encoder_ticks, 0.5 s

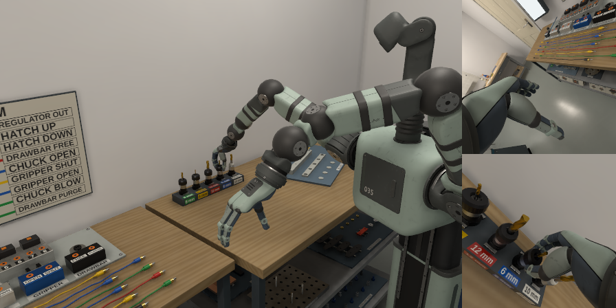R joints 138 42 -62 84 -12 -5 19, 284 -742 946, 0 1 -100, 26 -96 -1, 28, tips 12 19 104, 20 60 105, 5 58 105, -9 35 49. L joints 153 1 32 91 32 -25 0, 570 72 1155, 0 0 -100, -100 0 0, 81, tips 13 10 103, 18 -89 104, 3 -89 105, -11 -90 102. Torso joints 742. Base. Camera 872 690 1579, -38 -86 -35, -91 42 -3
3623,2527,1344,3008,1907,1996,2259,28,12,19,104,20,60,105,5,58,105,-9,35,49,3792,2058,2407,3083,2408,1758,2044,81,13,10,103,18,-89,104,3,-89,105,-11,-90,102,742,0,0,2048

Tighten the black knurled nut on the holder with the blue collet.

3377,2528,1584,2691,2340,1480,2801,12,15,34,101,19,52,104,5,53,103,-9,35,49,3792,2057,2408,3082,2409,1758,2045,81,13,10,103,18,-89,104,3,-89,105,-11,-90,102,742,0,0,2048
